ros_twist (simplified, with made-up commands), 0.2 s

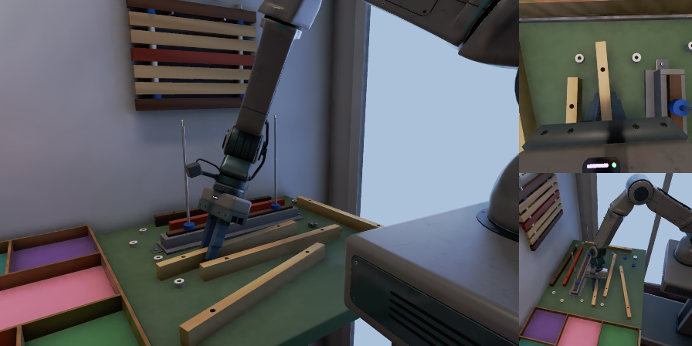R 502 267 21, -9 41 -91, 98 20 0, 17. Base. Camera -103 461 315, 87 -45 -21, -46 -89 -1

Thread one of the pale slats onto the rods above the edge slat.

twist: {linear: {x: -0.001, y: 0.001, z: 0.012}, angular: {x: 0.00, y: 0.00, z: 0.00}}
gripper: {position: 0.000}
cmd_vel: {linear: {x: 0.000, y: 0.000}, angular: {z: 0.00}}
